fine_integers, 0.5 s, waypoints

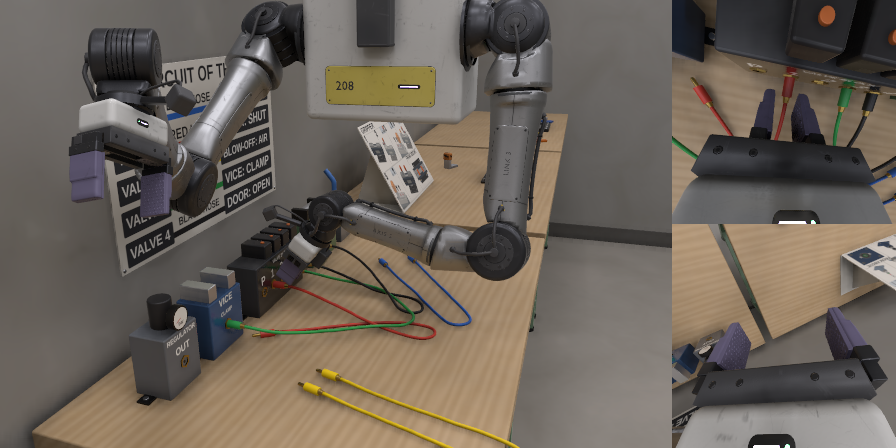R 636 -133 392, 44 20 -87, 90 -9 43, 94. L 120 -185 85, 2 -56 -83, -100 -3 0, 24. Base. Camera 1179 352 585, -88 -36 -32, -37 93 -2
63610,-13275,39224,20917,19925,7055,9400,12022,-18466,8459,19116,-18535,5909,2365,0,0,0

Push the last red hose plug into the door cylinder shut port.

63615,-13304,39248,20925,19916,7054,9400,16528,-15902,9776,22240,-15515,7014,2365,-8,-2,0
